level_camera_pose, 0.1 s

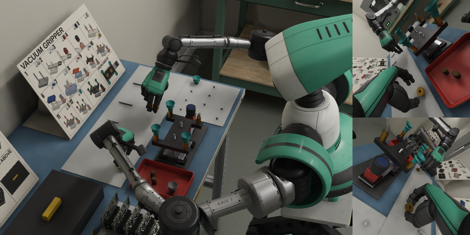R -66 1117 1321, -16 99 6, -37 0 -93, 20, tips 15 29 124, 23 65 126, 6 64 125, -10 40 59, -21 40 54. L -161 1114 1075, -15 99 7, -37 1 -93, 40, tips 15 -20 125, 24 -74 126, 6 -74 125, -10 -40 66, -21 -39 60. Base. Camera 1169, 0 66 75, 100 0 0
R483779580484599506463500407020t500500500i500500500m500500500r500500500l500500500 L460779519485599507463501407040t500500500i500500500m500500500r500500500l500500500 B500500500

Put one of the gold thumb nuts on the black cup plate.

R484778580484599506463500407006t501509497i499495499m500496498r500501498l500501498 Li500501500r500500499
